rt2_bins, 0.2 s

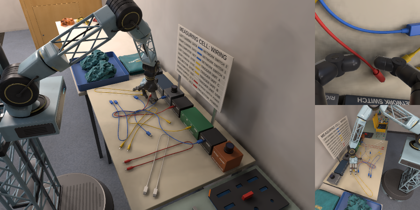R 640 344 10, -5 12 -99, -44 89 13, 20, tips 0 -23 158, 30 125 157, 0 20 160, -30 124 157. Base. Camera 413 -843 909, 19 76 -62, 97 -23 1

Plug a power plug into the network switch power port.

0 128 128 127 126 128 128 220 128 128 128 128 128 128 128 128 128 128 128 128 128 128 128
